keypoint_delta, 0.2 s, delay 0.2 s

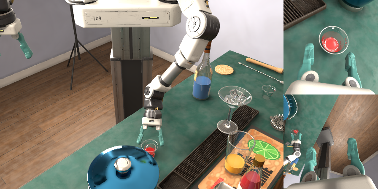R -352 367 672, 0 100 0, -100 0 -1, 72. L 27 785 738, -9 66 -75, -99 1 12, 72. Camera 824, 0 60 80, 100 1 0

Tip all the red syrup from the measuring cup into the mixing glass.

R500500500 L497516469498500499498502499
